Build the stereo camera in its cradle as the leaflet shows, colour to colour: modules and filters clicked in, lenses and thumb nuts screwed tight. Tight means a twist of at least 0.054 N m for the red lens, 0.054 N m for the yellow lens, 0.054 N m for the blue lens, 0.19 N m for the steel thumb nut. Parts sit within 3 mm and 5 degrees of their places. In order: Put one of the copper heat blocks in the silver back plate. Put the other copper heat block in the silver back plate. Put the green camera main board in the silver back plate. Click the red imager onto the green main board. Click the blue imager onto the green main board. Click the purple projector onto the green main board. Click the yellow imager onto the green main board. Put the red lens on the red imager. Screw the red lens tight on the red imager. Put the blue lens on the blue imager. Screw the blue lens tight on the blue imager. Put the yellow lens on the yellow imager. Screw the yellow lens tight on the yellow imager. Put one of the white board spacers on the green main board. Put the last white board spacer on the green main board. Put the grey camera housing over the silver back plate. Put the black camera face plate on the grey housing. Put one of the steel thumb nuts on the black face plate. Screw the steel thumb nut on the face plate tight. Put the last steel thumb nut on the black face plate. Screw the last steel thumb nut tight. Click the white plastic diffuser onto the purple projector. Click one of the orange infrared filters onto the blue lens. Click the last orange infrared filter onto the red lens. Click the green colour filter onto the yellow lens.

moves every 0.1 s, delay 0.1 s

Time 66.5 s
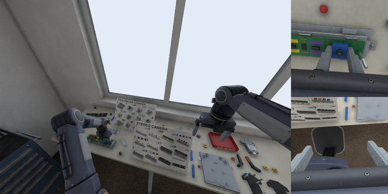C534 R572603318500600500597500476110e581541240 L415699373500600500596500473029e416580322

L501497499
L501496499
L500496499
hold
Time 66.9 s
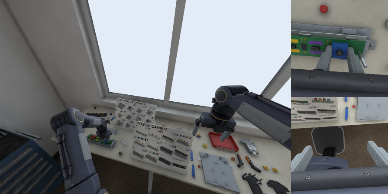C534 R572603318500600500597500476110e581541240 L415698373500600500596500473029e416579322

hold
hold
L500502499
L501505499
hold
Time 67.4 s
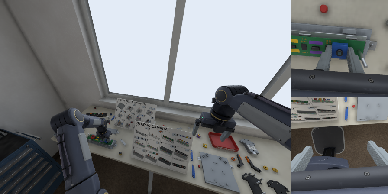C534 R572603318500600500597500476110e581541240 L415699373500600500596500473029e416580322

hold
hold
L500502499500500500515
L500502499500500500511
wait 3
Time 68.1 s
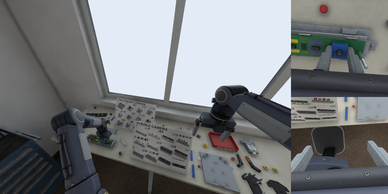C534 R572603318500600500597500476110e581541240 L415699373500600500596500473037e416581323

hold
L501493499
L501480499
L505465501
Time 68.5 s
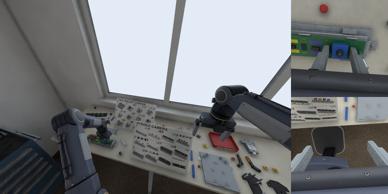C534 R572603318500600500597500476110e581541239 L415697373500600500596500473040e416578321

L512454504
L522450510500502500500
L532455516500503500500
L539460521500504500500
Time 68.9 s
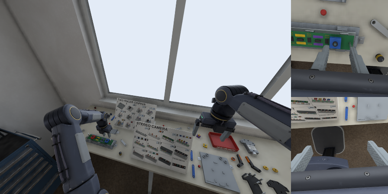C534 R572603318500600500597500476110e581541240 L422678377500600500596500471040e422568316

L544464524500505500500
L545467524500506500500
L547467524500506500500
L545469520500506500500
